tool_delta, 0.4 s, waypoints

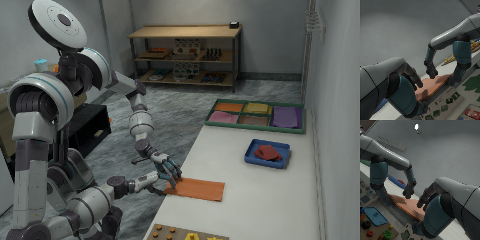R -135 1010 1265, 70 71 13, 69 -71 13, 38, tips 22 28 153, 30 87 155, 6 87 154. L -108 1011 1350, 52 71 -48, -51 71 49, 39, tips 21 -29 153, 30 -88 155, 6 -89 154. Base. Camera 1024, -3 45 89, 100 7 0

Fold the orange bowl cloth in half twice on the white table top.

R500503491500500500486t500506500i500492500m500492500 L499496491500500500485t500492500i500510500m500508500 B500500500
